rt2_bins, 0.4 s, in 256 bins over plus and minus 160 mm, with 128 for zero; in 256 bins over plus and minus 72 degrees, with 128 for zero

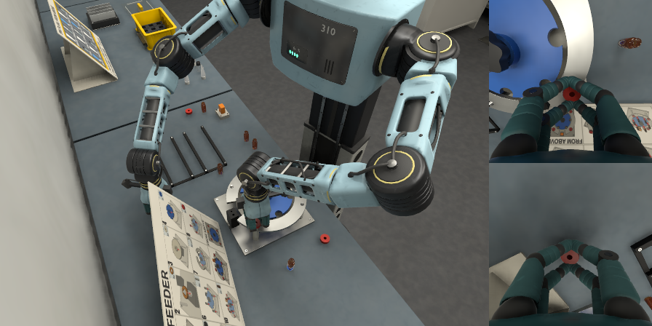R 527 -197 877, 0 1 -100, -82 -57 -1, 0, tips 19 -2 130, 19 6 130, -19 2 129, -19 -4 130. L 388 69 945, 0 0 -100, 51 86 0, 0, tips 20 2 130, 19 -6 131, -19 0 129, -19 7 131. Base. Camera 742 397 1753, -45 -47 -76, -70 71 -2

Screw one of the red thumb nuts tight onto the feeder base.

0 128 128 128 128 128 128 254 128 128 128 128 128 128 128 128 128 128 128 128 128 128 128 128 128 62 255 128 128 128 128 128 128 128 128 128 128 128 128 128 128 128
